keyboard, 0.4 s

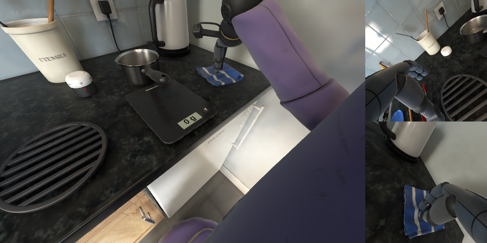R 117 199 422, 3 100 4, 22 -5 98, 2, tips 17 32 106, 26 50 106, 7 50 106. L -280 65 93, 0 100 0, 64 0 -77, 83, tips 17 11 104, 26 -92 107, 7 -92 107. Head -40 48. Camera 247, 0 74 67, 100 0 0

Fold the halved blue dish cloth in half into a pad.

R> a10 r2 w17 i6 e14 l3 z23 thumb 0 -7 0 index 0 7 0 middle 0 8 0
